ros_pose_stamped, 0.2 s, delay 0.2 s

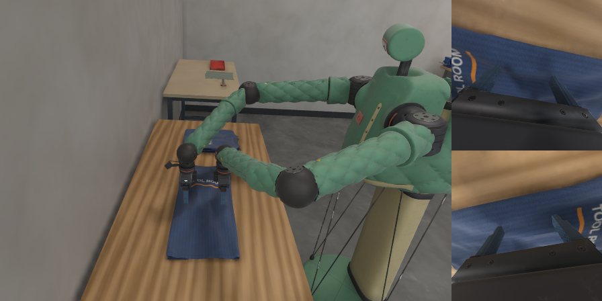R 906 26 64, 0 0 -100, -1 -100 0, 100. L 743 28 63, 0 0 -100, 1 100 0, 99. Base. Camera 835 1176 910, -7 -88 -47, -100 5 6
right_pose: {position: {x: 0.9062, y: 0.0265, z: 0.0637}, orientation: {x: 1.000, y: -0.004, z: 0.002, w: 0.001}}
right_gripper: {position: 0.1001}
left_pose: {position: {x: 0.7431, y: 0.0284, z: 0.0628}, orientation: {x: -0.007, y: -1.000, z: 0.001, w: 0.000}}
left_gripper: {position: 0.0995}
base: {forward: 0.0000, left: 0.0000, turn_left: 0.000}

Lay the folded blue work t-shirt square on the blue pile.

right_pose: {position: {x: 0.9036, y: 0.0274, z: 0.0327}, orientation: {x: 1.000, y: -0.004, z: 0.003, w: 0.001}}
left_pose: {position: {x: 0.7418, y: 0.0283, z: 0.0330}, orientation: {x: -0.007, y: -1.000, z: 0.000, w: -0.001}}
